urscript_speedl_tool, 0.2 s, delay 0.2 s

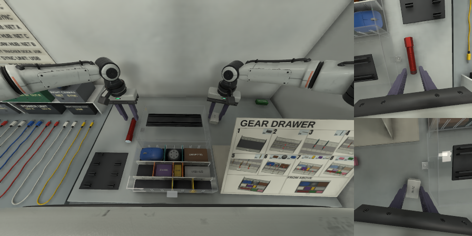R 202 490 393, 0 100 0, -97 0 25, 42. L -230 467 368, 0 100 0, -100 0 0, 42. Base. Head 0 52. Camera 519, 0 79 62, 100 0 0

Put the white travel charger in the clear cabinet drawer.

speedl(in_tool([0.021, 0.008, -0.155, 0.00, 0.03, 0.30]), a=5) # right
rq_move(185) # right
speedl(in_tool([0.000, 0.000, 0.000, 0.00, 0.00, 0.00]), a=5) # left
rq_move(171) # left
set_base([0.000, 0.000, 0.00])
set_head([0.00, 0.00])
